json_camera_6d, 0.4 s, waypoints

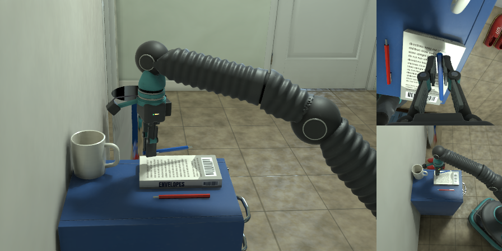R -96 58 1120, -6 91 42, -38 -41 83, 11. Camera 610, 3 -90 -43
{"arm": {"position": [-0.096, 0.058, 1.120], "rotation": [-0.922, 0.108, -0.373, -0.383, -0.409, 0.828], "gripper": 0.011}}

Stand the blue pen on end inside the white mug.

{"arm": {"position": [-0.156, -0.025, 1.077], "rotation": [-0.829, -0.304, -0.470, -0.328, -0.418, 0.847], "gripper": 0.006}}
